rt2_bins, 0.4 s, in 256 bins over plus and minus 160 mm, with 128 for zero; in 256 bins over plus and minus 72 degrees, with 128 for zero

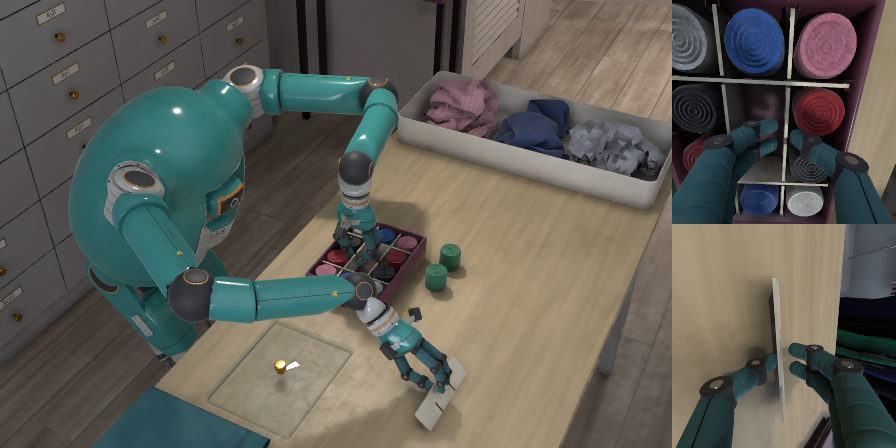R 751 -268 35, 71 -6 -70, 70 -7 71, 11, tips 0 -15 145, 12 13 147, -12 13 147. L 470 9 47, 0 0 -100, -100 10 0, 13, tips 0 15 145, 12 -15 147, -12 -15 147. Base. Camera 1045 -1312 1262, -34 71 -62, 91 41 -2

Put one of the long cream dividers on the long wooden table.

0 110 130 143 128 128 128 140 128 117 128 128 140 128 128 139 128 128 128 128 128 128 128 228 128 129 129 128 128 128 128 128 128 128 128 128
